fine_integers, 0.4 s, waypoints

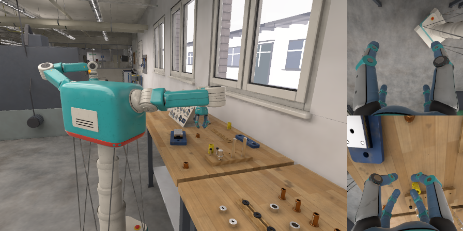R 385 -422 141, 0 0 -100, -23 -97 0, 40, tips 0 -29 123, 25 0 123, 0 25 123, -24 0 123. L 290 401 278, 0 0 -100, 0 -100 0, 126, tips 0 73 123, 73 0 123, 0 -73 123, -73 0 123. Base. Camera -753 -842 529, 85 46 -26, 48 -88 1
38496,-42232,14085,31181,-3655,-68,4020,0,-2910,12284,2506,0,12331,0,2450,12317,-2445,0,12329,29007,40121,27771,-31414,-9,15,12610,0,7273,12312,7280,0,12308,0,-7281,12308,-7280,0,12308,0,0,0

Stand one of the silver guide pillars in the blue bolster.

36331,-51934,16563,31240,-2999,-97,2513,0,-1841,12147,1530,0,12027,0,1581,12013,-1574,0,12025,29018,40127,27765,-31411,-7,16,12610,0,7273,12311,7281,0,12307,0,-7281,12308,-7280,0,12308,3,0,3
